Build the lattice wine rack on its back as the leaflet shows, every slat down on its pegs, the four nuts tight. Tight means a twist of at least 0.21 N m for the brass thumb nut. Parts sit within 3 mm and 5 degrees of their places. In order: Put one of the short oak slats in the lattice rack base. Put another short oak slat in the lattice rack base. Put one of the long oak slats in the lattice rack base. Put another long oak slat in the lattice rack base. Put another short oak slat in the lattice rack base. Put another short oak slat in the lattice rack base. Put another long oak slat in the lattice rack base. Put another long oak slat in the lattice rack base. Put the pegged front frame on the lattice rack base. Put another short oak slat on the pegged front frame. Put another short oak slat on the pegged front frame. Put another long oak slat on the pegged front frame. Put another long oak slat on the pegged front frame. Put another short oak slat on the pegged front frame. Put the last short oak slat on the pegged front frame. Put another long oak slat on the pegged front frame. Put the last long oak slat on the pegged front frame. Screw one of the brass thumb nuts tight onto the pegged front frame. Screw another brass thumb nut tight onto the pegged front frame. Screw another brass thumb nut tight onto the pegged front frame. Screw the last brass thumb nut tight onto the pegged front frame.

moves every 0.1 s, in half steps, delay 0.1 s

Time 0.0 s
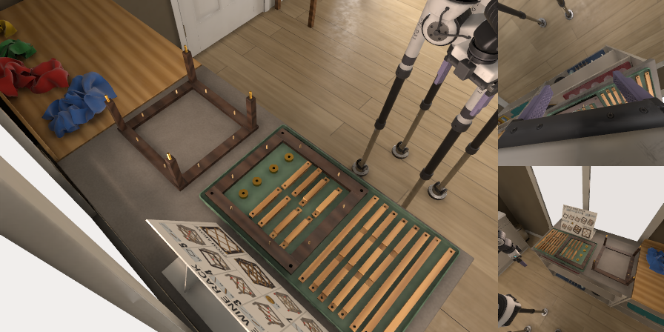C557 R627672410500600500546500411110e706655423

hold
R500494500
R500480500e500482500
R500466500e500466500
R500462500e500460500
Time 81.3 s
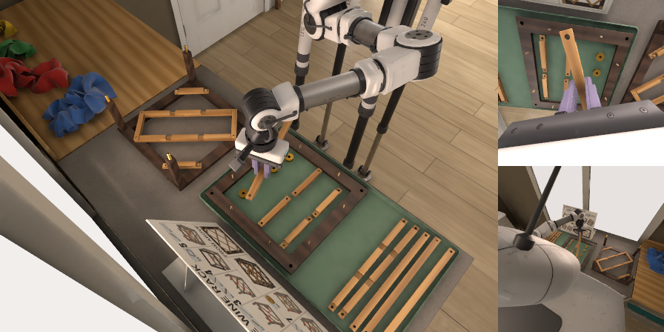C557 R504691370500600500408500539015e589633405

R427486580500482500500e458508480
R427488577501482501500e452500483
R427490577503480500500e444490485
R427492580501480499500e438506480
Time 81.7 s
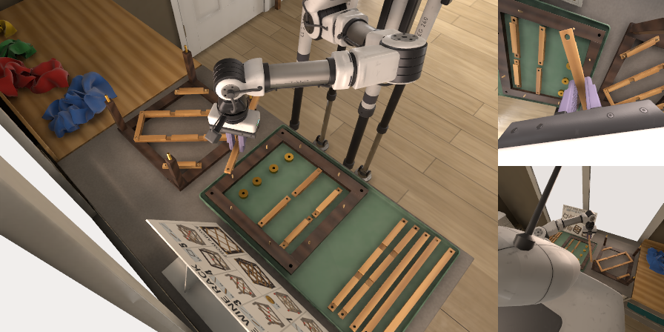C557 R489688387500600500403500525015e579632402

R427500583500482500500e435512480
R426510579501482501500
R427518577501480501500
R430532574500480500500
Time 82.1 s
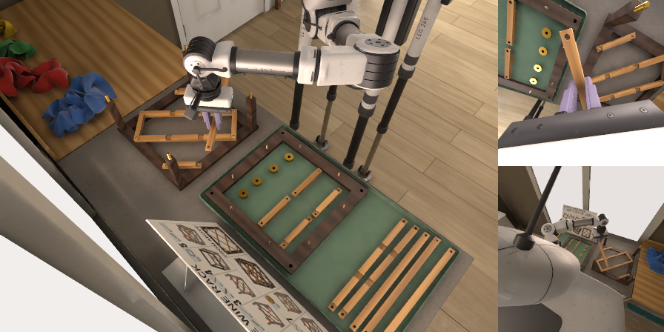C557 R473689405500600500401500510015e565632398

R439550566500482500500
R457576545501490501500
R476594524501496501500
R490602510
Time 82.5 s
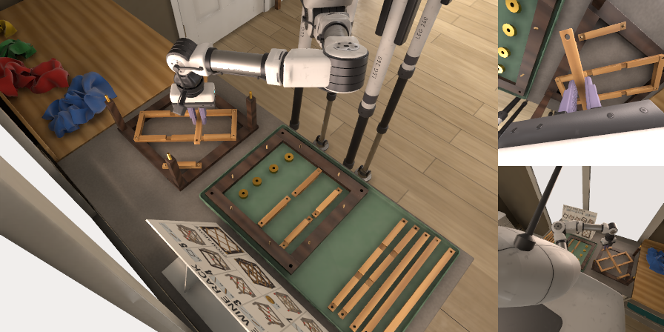C557 R461702417500600500400500500015e550633397

R499600501e489552486
R501582499e494546489
R499558499e496532493
R499530499
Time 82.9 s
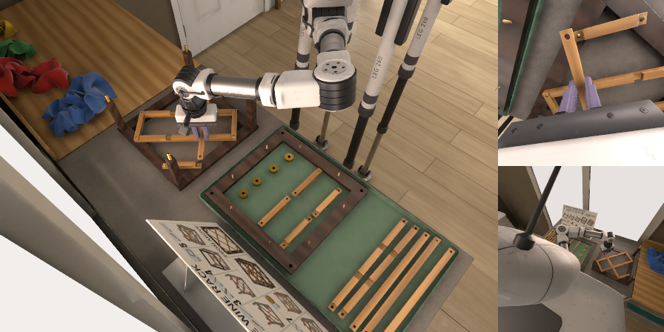C557 R461722418500600501400500500015e546644394

hold
hold
hold
hold
R489504503
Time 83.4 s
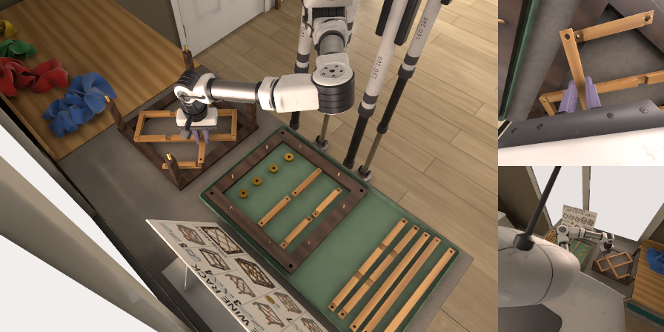C557 R460724418500600500400500500015e546646394

R479508507
R483508506
hold
hold
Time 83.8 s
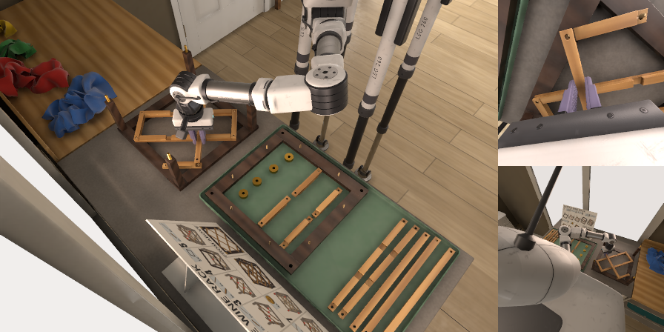C557 R457725419500600500400500499015e542647394

hold
R500508500
R500516500
R500516497
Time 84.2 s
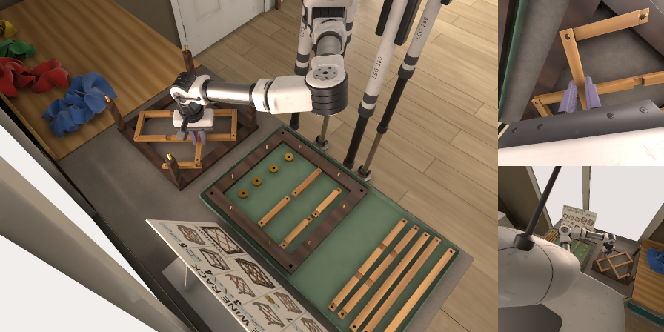C557 R457727419500600500400500500015e542647394

R500512497
R501508501
hold
R501502504
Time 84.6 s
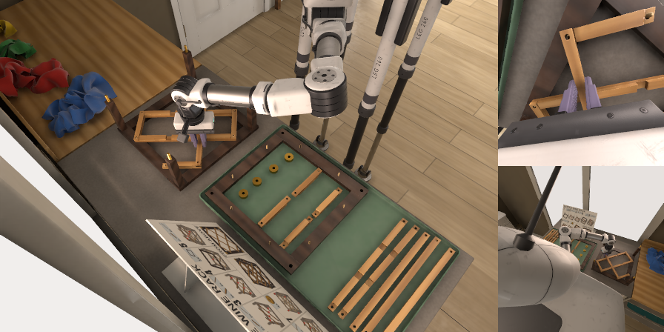C557 R457729418500600500400500499015e542648394

R500502503
R499502501
R497504500
R499506499
R500510500
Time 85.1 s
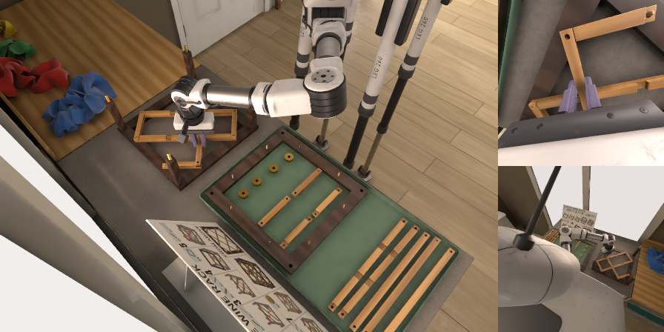C557 R457729418500600501400500500015e542649394

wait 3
R501500501500500500514
R501500501500500500512
hold
hold
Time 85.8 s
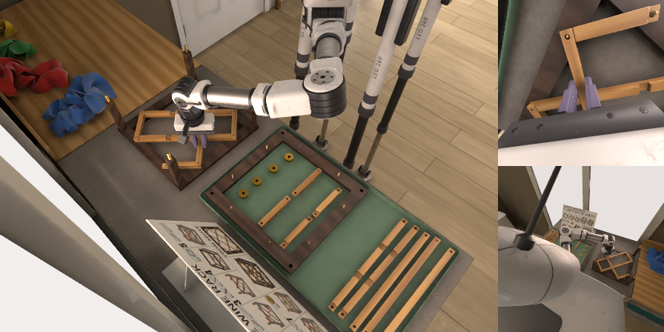C557 R457730418500600500400500499015e542649394

hold
hold
R507484493
R520454486500498500500
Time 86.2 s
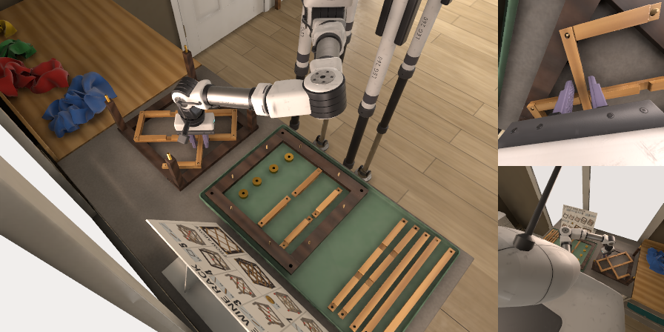C557 R457731419500600500400500500027e542649394

R544442473500486500500
R571450455500470500500
R588464444500458500500
R592474443500454500500
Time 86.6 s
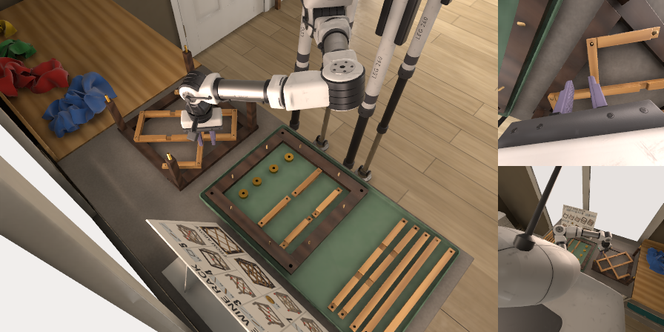C557 R467720413500600500401500488027e553643394

R592480446500456500493
R591484444500456500500e595488525
R591488444501454499500e589492528
R592492443501454499500e583492533
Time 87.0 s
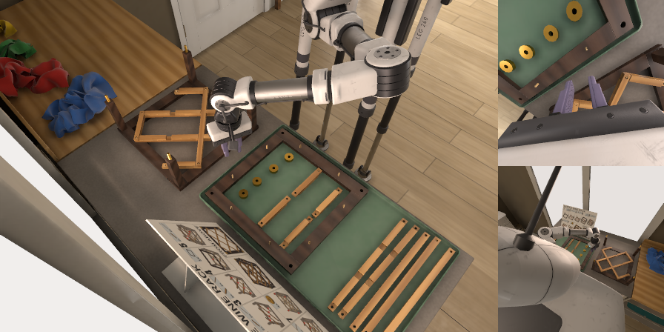C557 R487715400499600500410499456027e576638399

R594494441499456499500e579490537
R595494440499456499500
R595494440500454500500
R594494441500454500500
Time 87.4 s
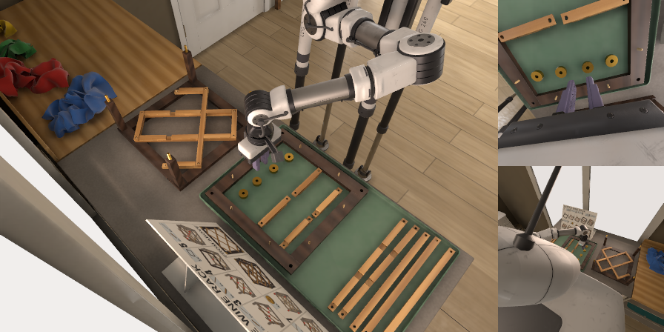C557 R507714387500600500431499428020e594636407

R592494443501456499500
R594496441501456499500
R597498441499456499500
R597496441499454499500
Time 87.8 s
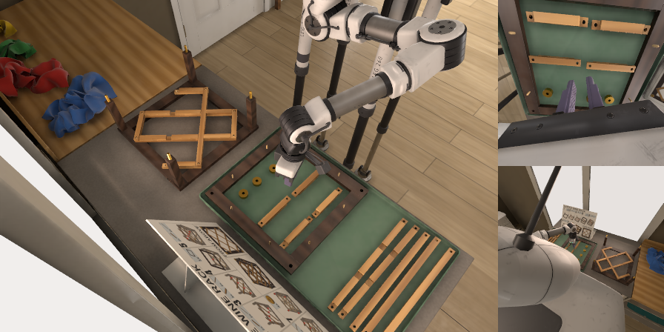C557 R528713374499600500459500409020e606635415

R594496441500454500500e532506527
R592498443500456500500e528510523
R592502446499456499500
R592504446499456499500
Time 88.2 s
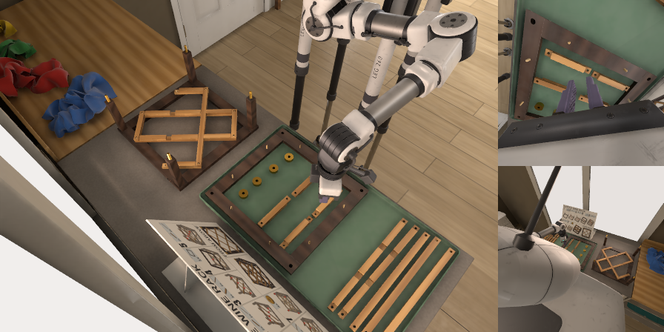C557 R548712361499600500492500400020e614636422

R594506444500456500500
R595510443500454500500
R594512441499454499500
R594512441499456499500
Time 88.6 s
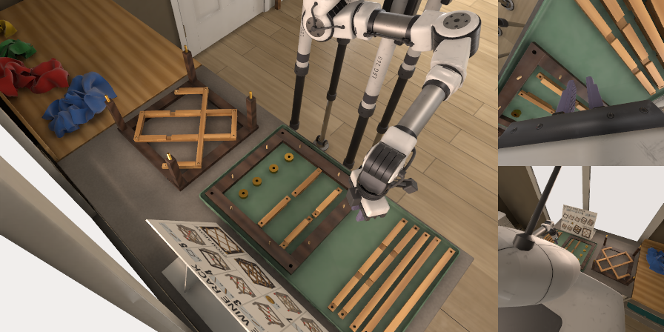C557 R569713349499600500527500404020e617638424

R594512441500456500500
R594514441500454500500
R591518441499458499500
R585526444500466497500
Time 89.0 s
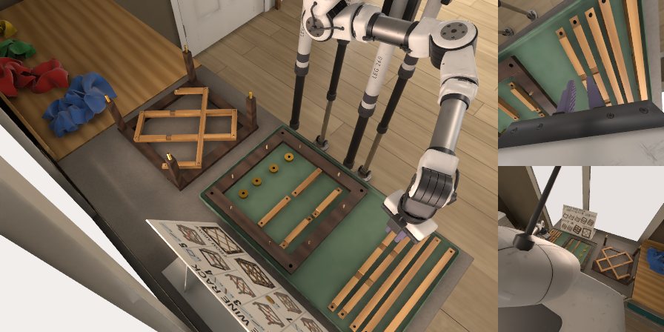C557 R590716336499600500558501418020e616642421

R568532455499478499500
R546536469499490499500
R524528485
R509514494
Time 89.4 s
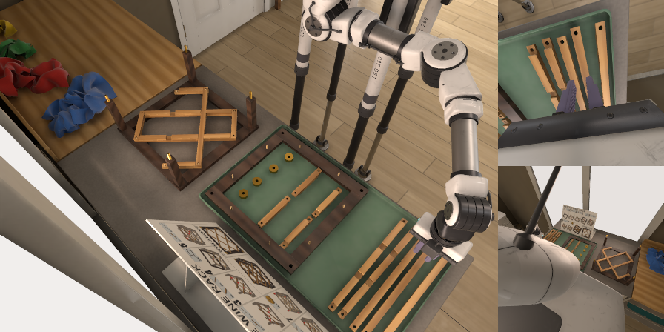C557 R605722326500600500572500430020e612650415

R501502499
hold
hold
R490502510500500500480
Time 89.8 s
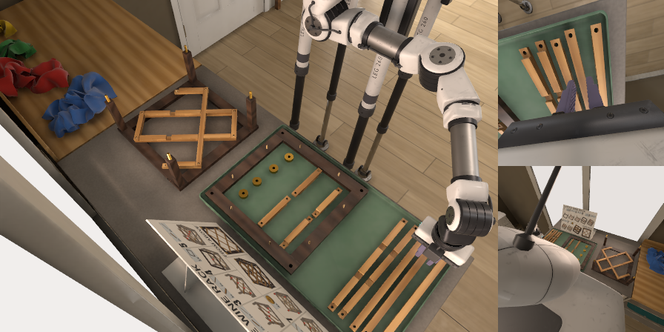C557 R606724326500600500571500430020e611651415

R481506521
R477506525
R479508524
R487516515
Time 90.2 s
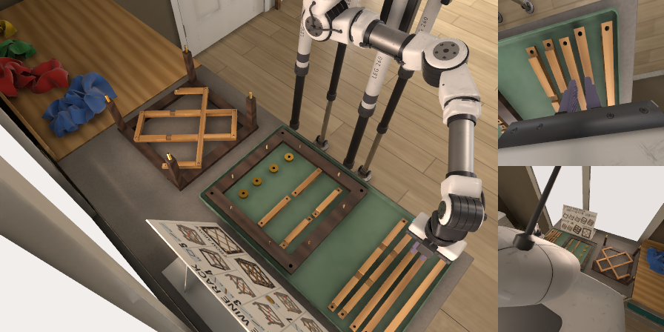C557 R603725329500600500571500430008e614649417

R496522504
R499520499
R497514500
R497508503
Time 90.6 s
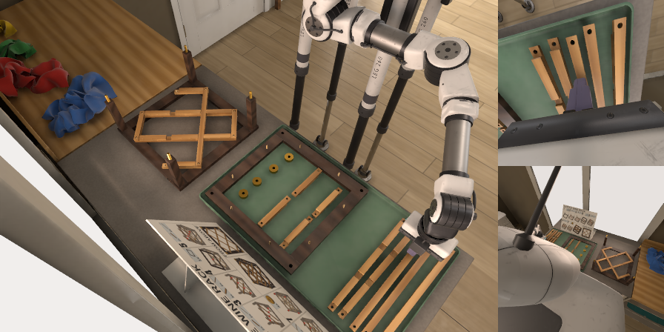C557 R601729331500600500571500430000e615651418

R494502506
R493502507
R491502506
R496492504
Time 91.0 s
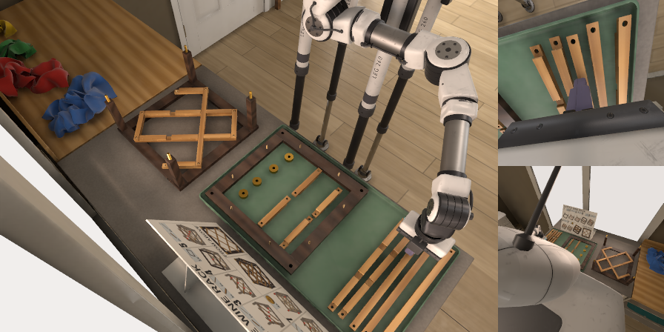C557 R600730332500600500571500430000e615650419

R501482499500500500525
R514480486
R526482475
R530484471
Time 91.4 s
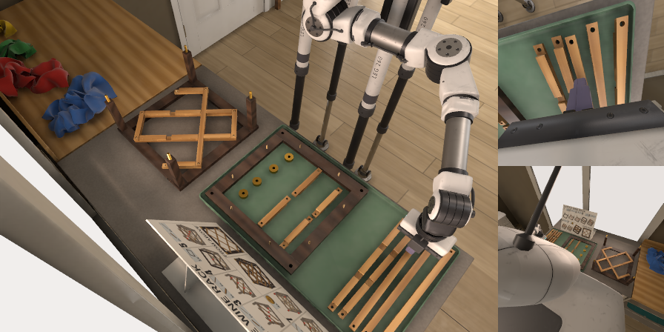C557 R601727331500600500571500430000e615649419

R530486473
R520492483
hold
hold
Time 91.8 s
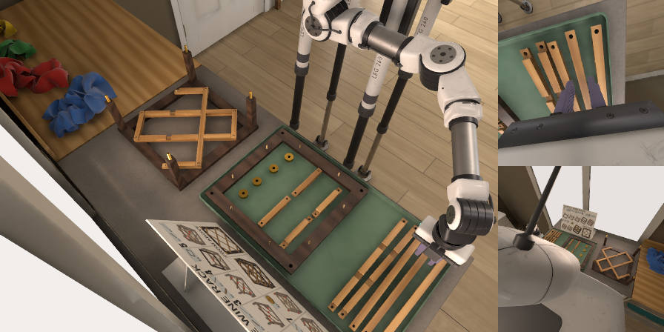C557 R606724326500600500571500430025e611651415

hold
R501510499
R503524497
R500532497
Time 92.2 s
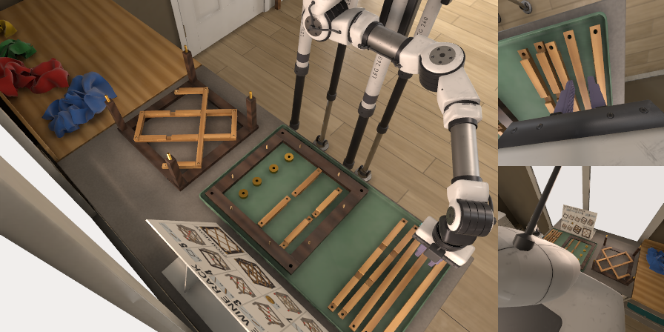C557 R607725326500600500571500430025e611651415

R499532499
R499526499
R500520500
R500512500
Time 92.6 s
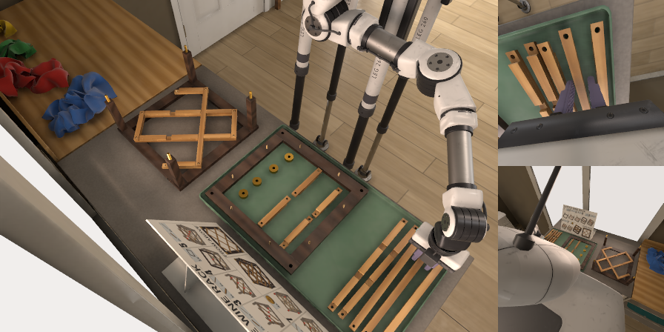C557 R606732325500600500571500430025e611655414

hold
hold
R500500500500500500475
hold
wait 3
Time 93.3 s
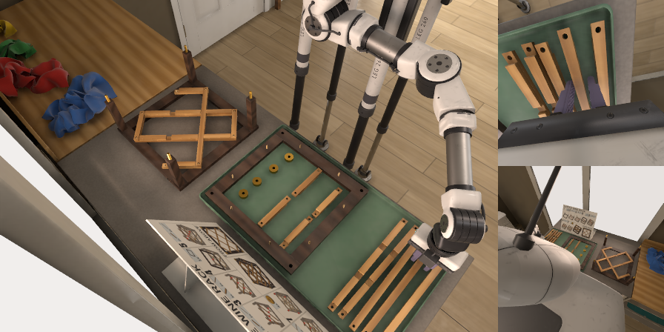C557 R607733325500600500571500430021e611656414

hold
hold
R500490500
R500478500
R500460500
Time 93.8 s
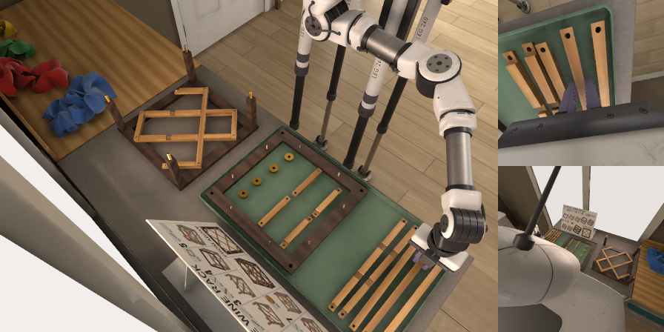C557 R607732325500600500571500430015e611655414

R501446501
R501440501
R499444501
R499458501
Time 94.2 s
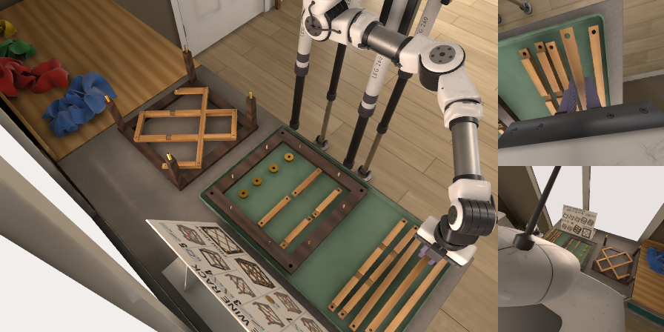C557 R607722325500600500571500430015e611650415

R500476500
R500488500
hold
hold
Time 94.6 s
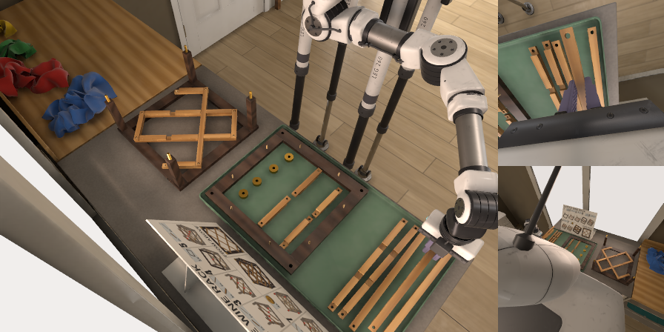C557 R607715326500600500571500430015e611646415

hold
R476478513500506500500e510488513
R447456526500514500500
R428448538500524500500
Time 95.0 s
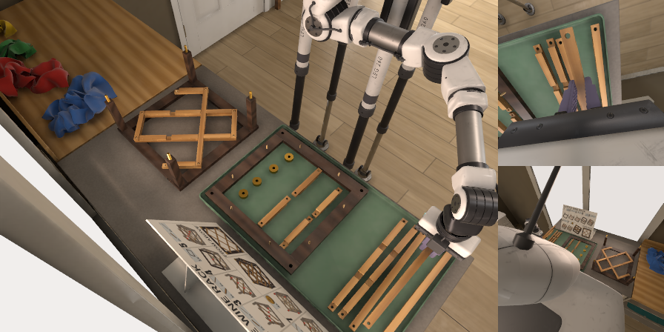C557 R603712327501600500569499428015e612646416

R412454545501534501500
R405464549501540501500
R403470550501540501500
R403474550501540501500
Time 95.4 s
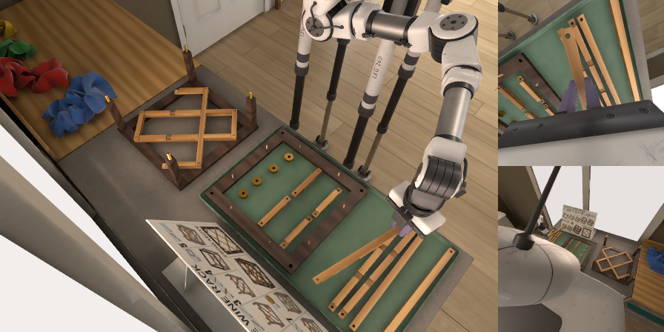C557 R584703337501600500548499412015e614636422

R406476550500540500500
R406480550501542501500e500500500
R405482549501540501500e500518492
R403486550501540501500e492508489
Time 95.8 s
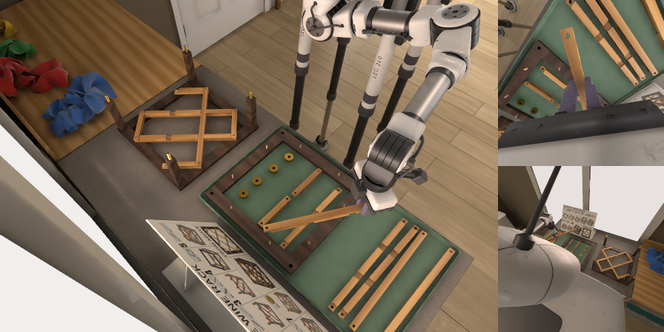C557 R563698348500600500520500402015e614632424

R405486552500540500500e485494487
R405486552500540500500
R403488550501540501500
R401488550501540501500e471514467
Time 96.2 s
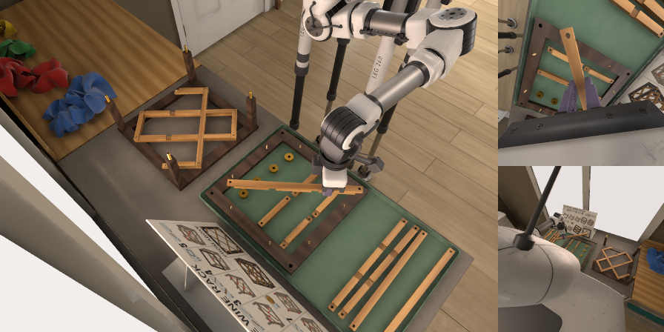C557 R543695360501600499489499401015e611632421

R401486550500540500500e468526462
R403486550500540500500e459514461
R405484552500540500500e452498466
R403486553501540501500
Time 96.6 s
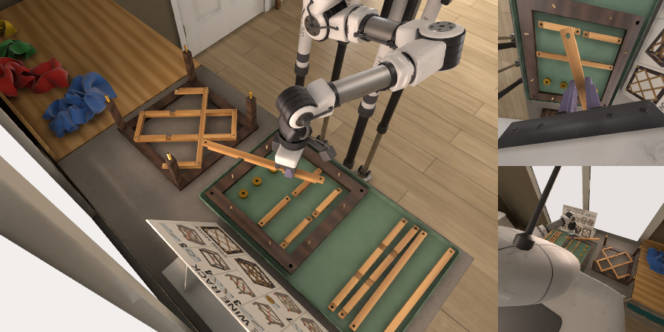C557 R521692371501600499460499409015e603635413

R402490554501540501500
R403490553500540500500
R405490552500540500500
R403490550500540500500
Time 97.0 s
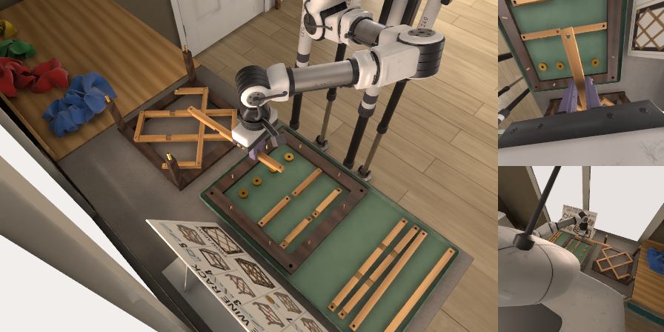C557 R500689383501600499434500425015e589633406

R402492549501538501500
R403496550501538501500e415506474
R402498552499540501500e413510477
R401498553499540501500
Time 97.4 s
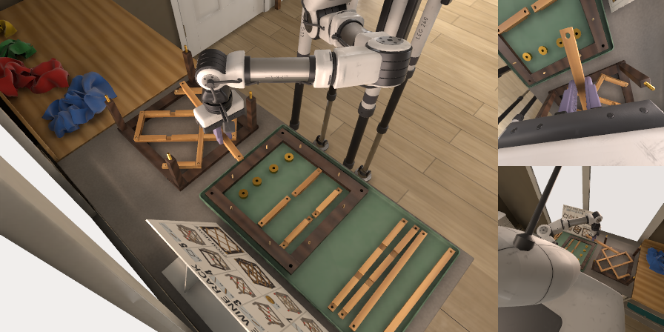C557 R479688394501600499415500448015e571632400

R401496553500540500500
R403498553501540501500
R403498553501540501500
R402502552499540501500
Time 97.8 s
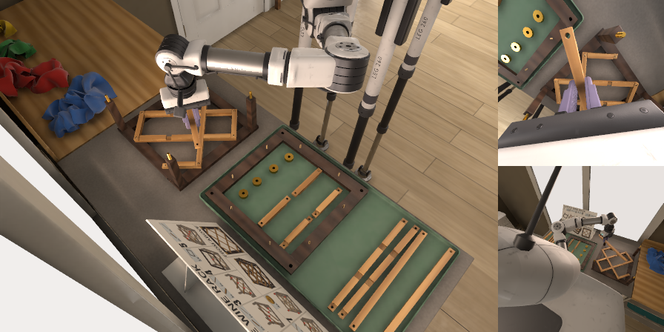C557 R458688406500600499403500476015e550633397

R403510550499538501500
R411530546500524500500
R423550539501510501500
R456580524
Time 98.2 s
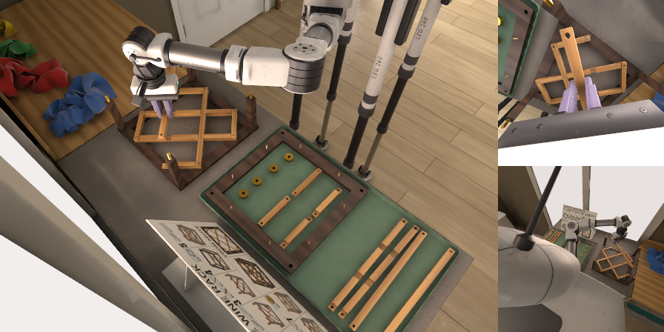C557 R437692417501600499400501499015e528636400

R487602510
R501608501e500560486
R503602500
R501584499
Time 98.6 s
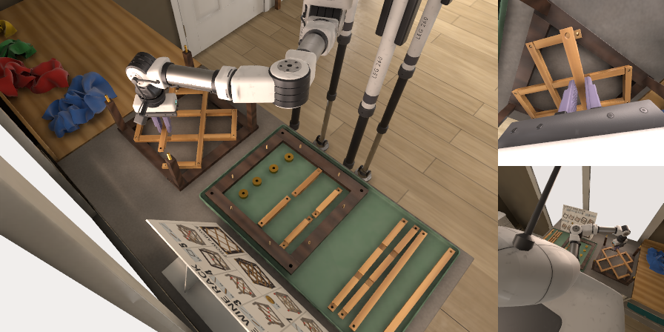C557 R434713419500600499400500499015e522646399

R500560497
R500530500
R500508500
hold
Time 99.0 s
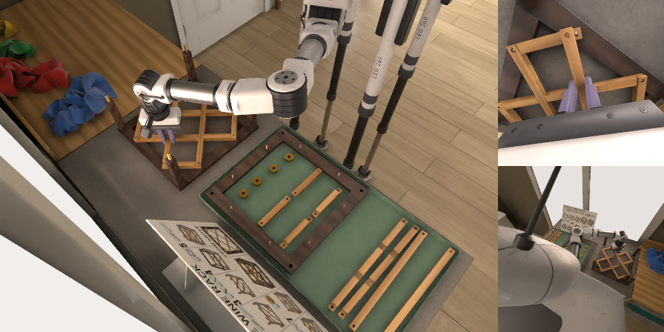C557 R434724419500600499400500499015e521653398

hold
R492506500
R483510500503500500500
R486508500
hold
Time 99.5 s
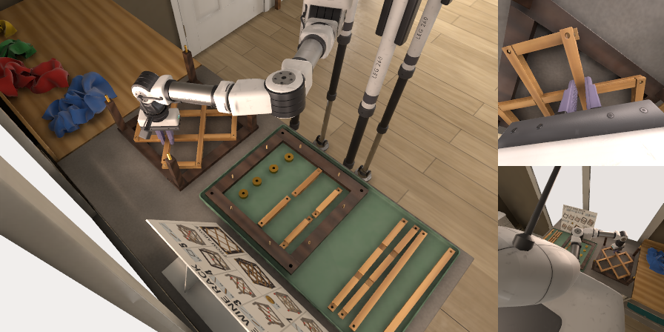C557 R432726419500600500400500499015e519654399

hold
hold
hold
R500506500
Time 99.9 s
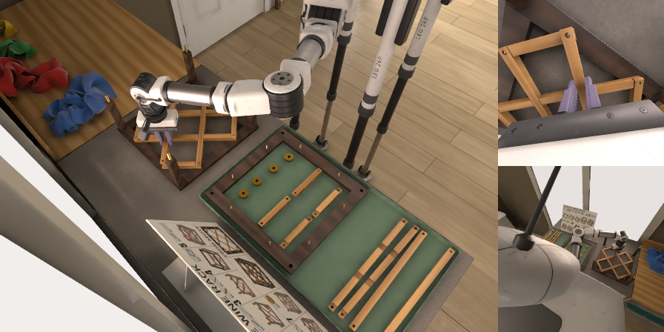C557 R431726419500600500400500499015e519655399

R500512500
R500514497
R500512497
R501508499
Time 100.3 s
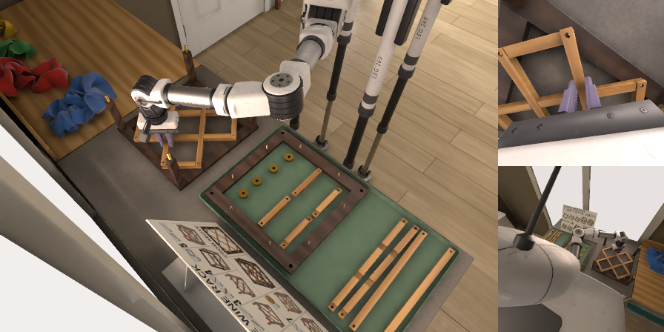C557 R431728418500600500400500499015e519656399

R503504503
hold
R499502501
R497500500
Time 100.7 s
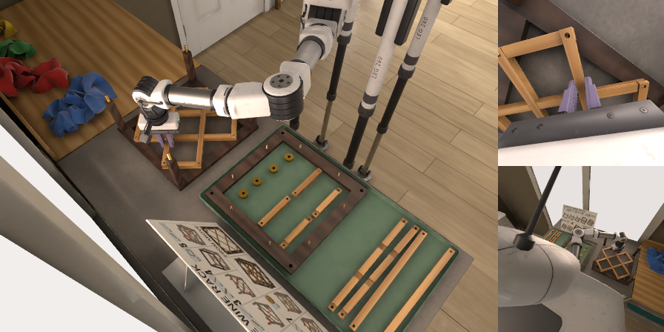C557 R432729419500600500400500499015e519656399

R497502500
R500506500
R500508500
R501506501
